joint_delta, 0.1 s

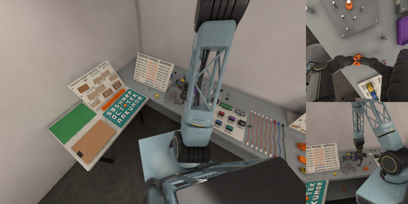R joints 14 30 -13 137 6 7 40, 465 -235 75, 7 -15 -99, 31 -94 16, 16, tips 0 -21 158, 30 122 160, 0 19 161, -30 123 159. Torso joints 502. Base. Camera 9 186 871, 54 -13 -83, -24 -97 0

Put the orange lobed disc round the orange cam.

R527522497540475416468501t500500500i500503497m500499500r500503497 B500500500
